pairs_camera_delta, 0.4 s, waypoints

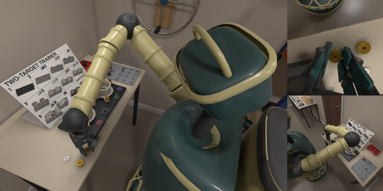R -267 250 713, -9 70 70, -74 42 -52, 24. Base. Camera 737, 9 -70 -70

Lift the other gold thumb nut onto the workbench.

position x=-1 y=+8 z=+8 rotation rx=-0.1 ry=-0.2 rz=-0.1 grip=-24 | base forward=+0 left=+0 turn_left=+0.0
